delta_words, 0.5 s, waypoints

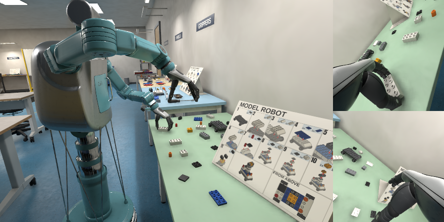R 65 178 834, 0 100 0, 100 0 2, 96, tips 15 -12 123, 21 106 124, 4 106 125. L -38 436 1163, 0 100 0, -96 0 28, 59, tips 15 -10 124, 24 -83 126, 6 -84 125. Base. Camera 458, -1 27 96, 100 4 0

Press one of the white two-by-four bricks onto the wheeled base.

R right 0 L right 5 up 49 away 24 ccw 10 close 17t504454487i498523496m499523494
